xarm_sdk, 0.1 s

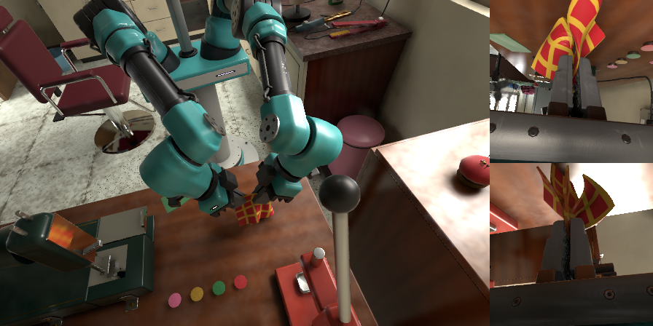R 826 -26 115, 4 50 -87, -100 9 1, 4. L 831 32 100, -6 -59 -80, 100 -9 -1, 4. Camera 1113 -47 599, -62 12 -78, 32 94 -11
right.set_servo_cartesian([826.0, -26.1, 115.5, 179.5, 29.9, -95.5])
right.set_gripper_position(36)
left.set_servo_cartesian([830.9, 31.8, 100.5, -179.4, 36.7, 85.3])
left.set_gripper_position(36)

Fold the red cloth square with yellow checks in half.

right.set_servo_cartesian([825.6, -26.5, 116.6, 179.3, 29.9, -95.4])
right.set_gripper_position(0)
left.set_servo_cartesian([832.3, 34.1, 105.4, -179.5, 28.7, 85.7])
left.set_gripper_position(48)
